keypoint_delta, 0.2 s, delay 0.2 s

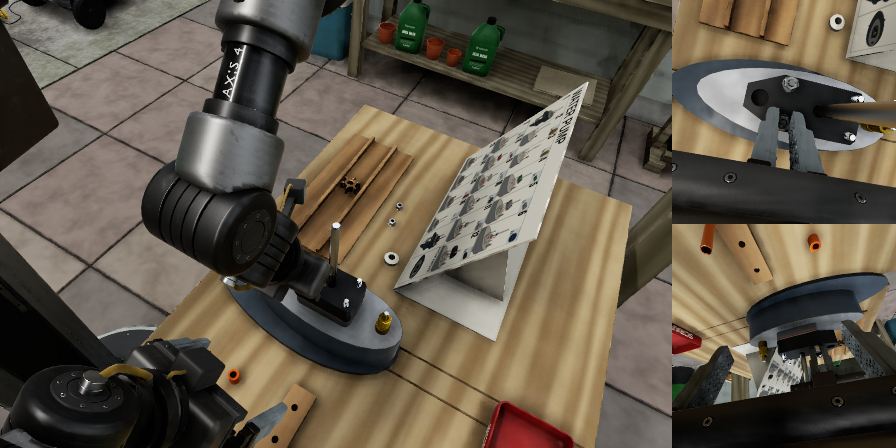R -87 477 160, 35 81 47, -80 0 60, 110. L -20 522 327, 22 90 38, 87 0 -49, 12. Base. Camera 1468, 4 77 63, 100 -5 0

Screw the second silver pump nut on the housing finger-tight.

R500500500 L488499509509500485536500482 B500500500
